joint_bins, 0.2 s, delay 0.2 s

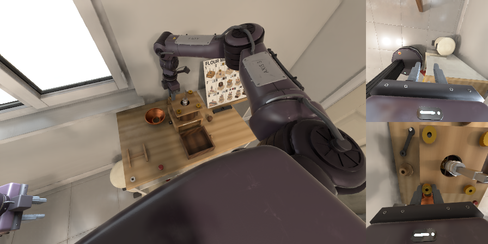R joints 95 33 -112 62 -74 13 35, 601 -277 171, 0 1 -100, -100 8 0, 25. L joints 118 80 -124 124 -81 0 33, 365 340 211, 1 0 -100, 98 -17 1, 35. Torso joints 863. Base. Head -33 56. Camera 117 -37 712, 47 -30 -83, -54 -84 0

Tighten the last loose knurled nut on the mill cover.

127 128 128 128 129 127 212 26 127 128 128 128 129 127 128 80 129 128 128 128 128 128
